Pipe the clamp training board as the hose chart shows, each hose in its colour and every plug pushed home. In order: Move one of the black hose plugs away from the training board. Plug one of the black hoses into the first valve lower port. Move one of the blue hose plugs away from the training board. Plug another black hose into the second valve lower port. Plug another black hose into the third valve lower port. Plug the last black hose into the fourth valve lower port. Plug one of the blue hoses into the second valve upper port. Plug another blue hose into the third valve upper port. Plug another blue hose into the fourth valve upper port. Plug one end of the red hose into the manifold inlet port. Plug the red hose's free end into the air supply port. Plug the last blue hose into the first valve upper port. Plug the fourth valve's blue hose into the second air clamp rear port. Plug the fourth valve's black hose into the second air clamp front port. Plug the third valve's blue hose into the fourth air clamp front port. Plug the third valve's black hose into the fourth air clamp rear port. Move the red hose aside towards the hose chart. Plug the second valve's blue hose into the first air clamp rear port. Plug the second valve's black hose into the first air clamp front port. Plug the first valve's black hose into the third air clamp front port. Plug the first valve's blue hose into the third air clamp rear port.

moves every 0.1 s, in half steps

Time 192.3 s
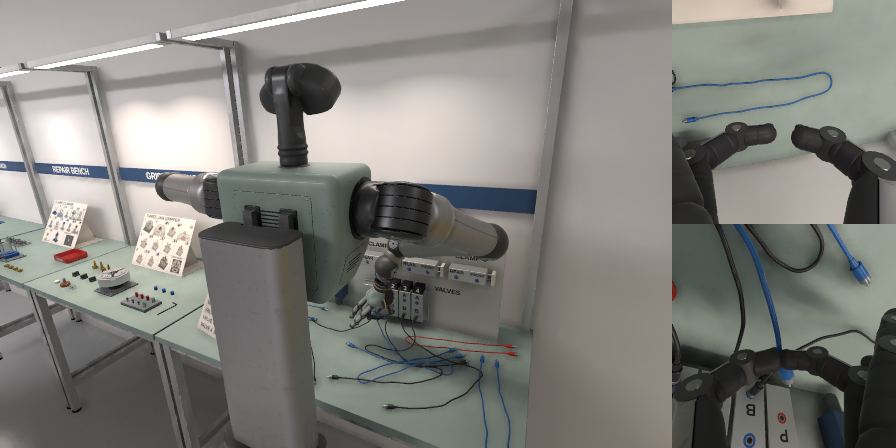C518 R528677529486596523401489488000t500490630i523586642m500503629r477578645e595586469 L417645596507600505434500575011t500515629i523399630m500486631r477399630e365553539

R514490501498534501500
R514490504499536503500t500507495
R514490504497536504500
R514488504498536501500
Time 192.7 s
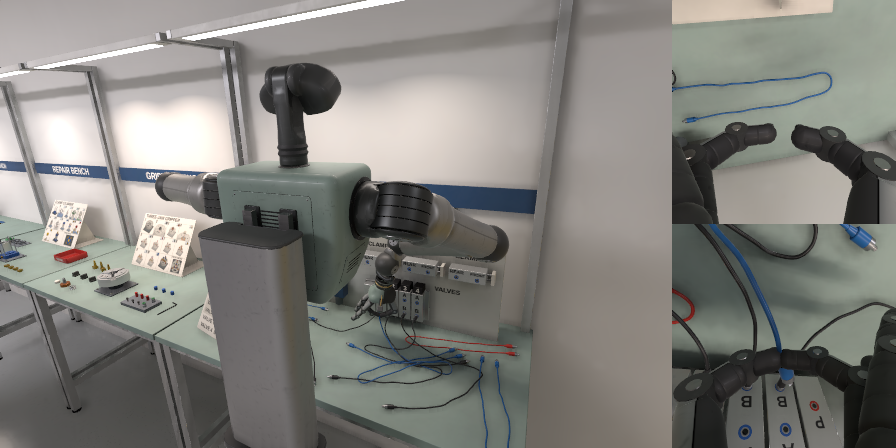C518 R531675531491596525402487515000t500490630i523586642m500503630r477578645e595587469 L417645596507600505434500575011t500515629i523399630m500486631r477399630e365553539

R515486503498536501500
R516484505498536501500
R520480507498532496500
R523472508499524489500e489474533
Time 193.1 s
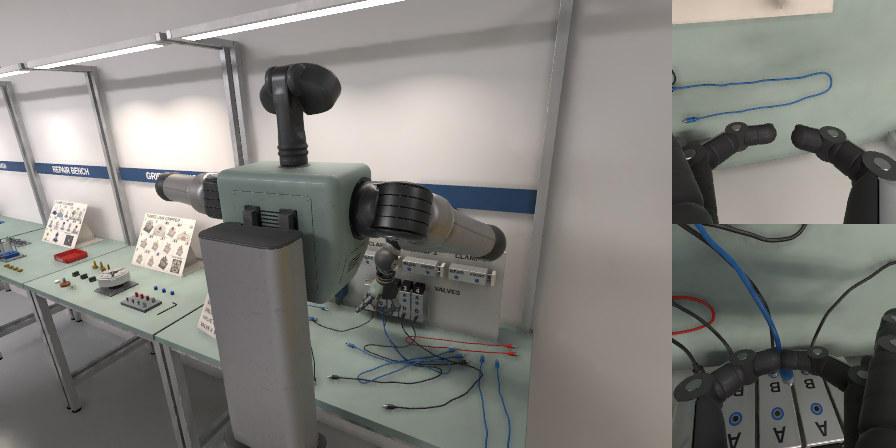C518 R535671532499597525409489539000t500490630i523586642m500503630r477578645e594587470 L417645596507600505434500575011t500515629i523399630m500486631r477399630e365553539

R521470509499512485500e486456546
R519476510498496483500t500508495m500491495e485450547
R516490512499488485500e485456540
R515508515500492491500t500507495e488476525
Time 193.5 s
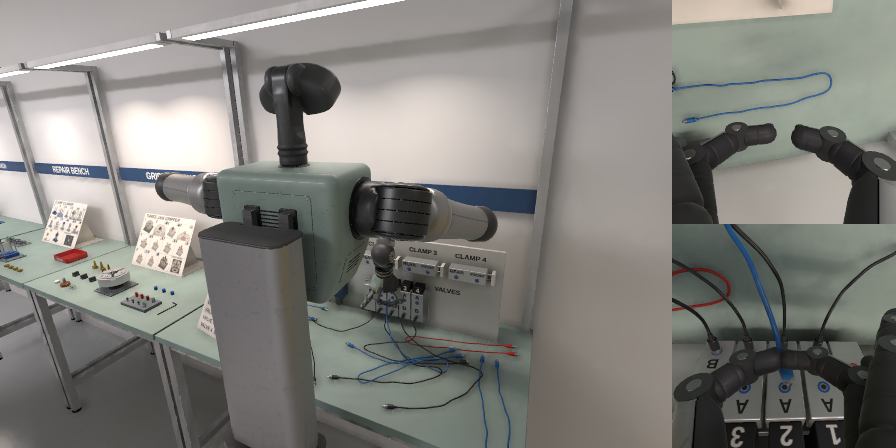C518 R539668536509597524407499538000t500490630i523586642m500503630r477578645e591577479 L416645596507600505434500575011t500515629i523399630m500486631r477399630e365553539

R513514511498498496500e492494511
hold
R502500499
hold
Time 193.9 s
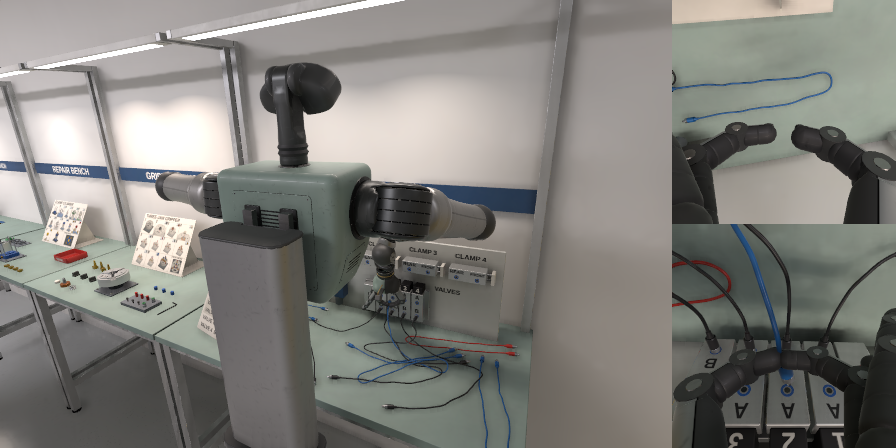C518 R541669537510597523407500537000t500490630i523586642m500503630r477578645e590576480 L417645596507600505434500575011t500515629i523399630m500486631r477399630e365553539

hold
hold
hold
R504500503
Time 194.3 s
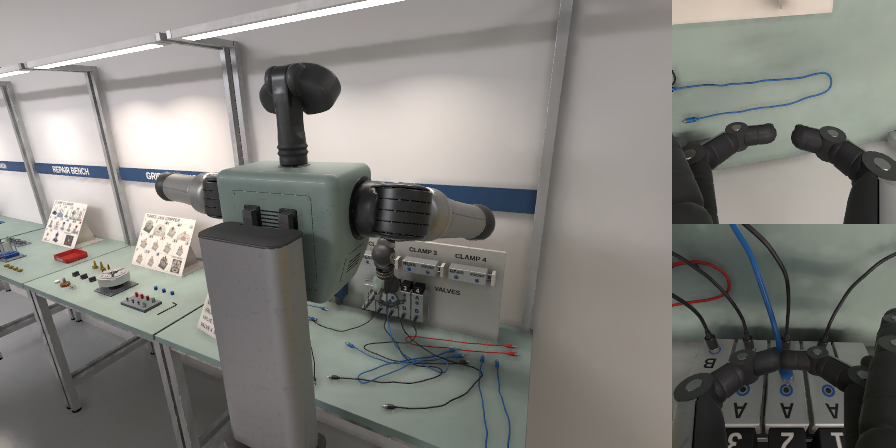C518 R541669537510597523407501537000t500490630i523586642m500503630r477578645e590576481 L417645596507600505434500575011t500515629i523399630m500486631r477399630e365553539

R509500509
R510500510
R510500510
R508502511
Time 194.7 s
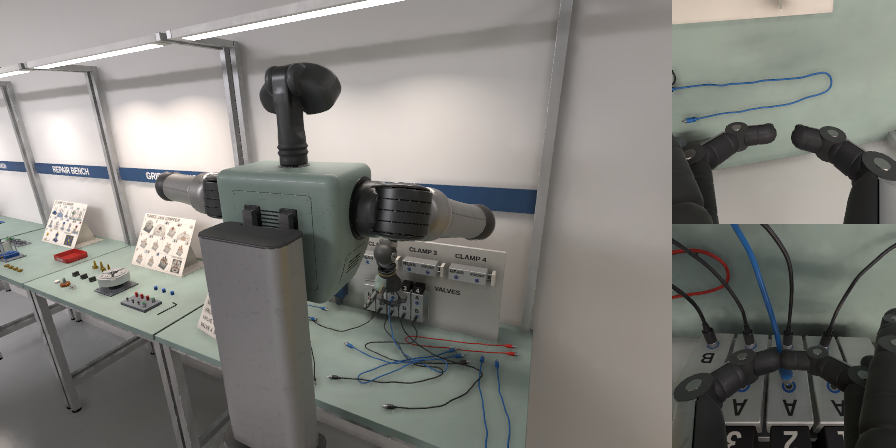C518 R542670540510597523407501537000t500490630i523586642m500503629r477578645e590576481 L417645596507600505434500575011t500515629i523399630m500486631r477399630e365553539

R507504510
R507502508
R507500508
R507498508t500508495
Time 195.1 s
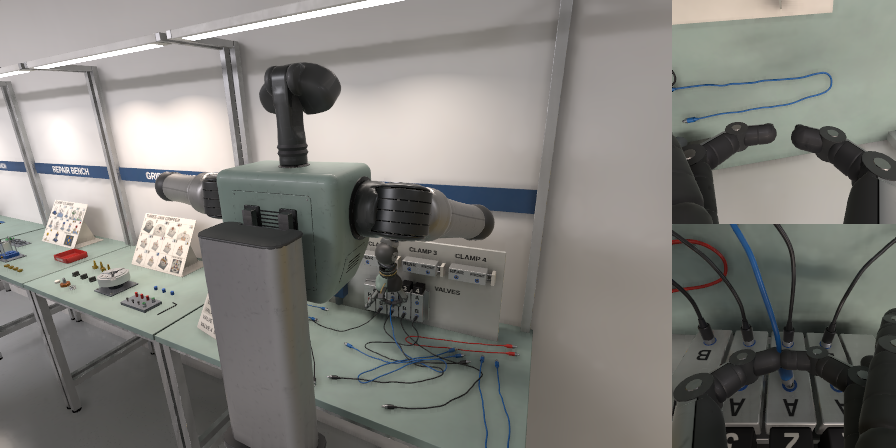C518 R544671542510597523407501537000t500490630i523587642m500503629r477578645e590576481 L417645596507600505434500575011t500515629i523399630m500486631r477399630e365553539

Rt500509494m500489494
Rt500510493m500487492
Rt500512492m500486491
Rt500513491m500484489
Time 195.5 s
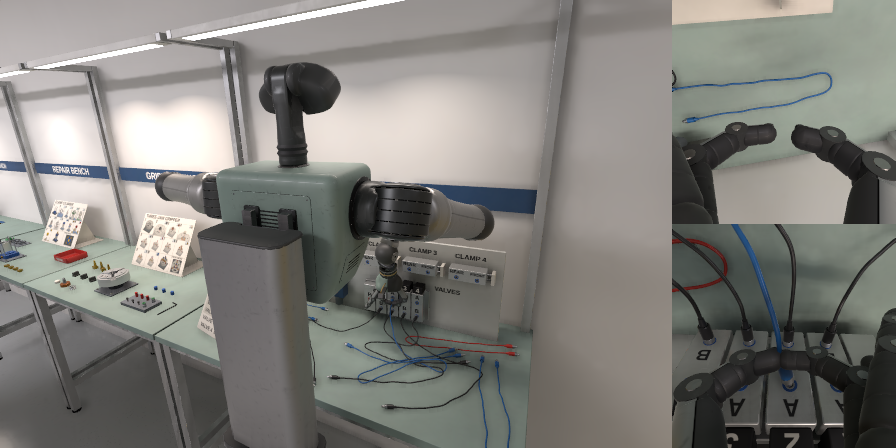C518 R544671542510597523407501537000t500490630i523587642m500503629r477578645e590577481 L417645596507600505434500575011t500515629i523399630m500486631r477399630e365553540

R503496505t500513490
R498494505t500514490m500482488
R495490507
R493488508
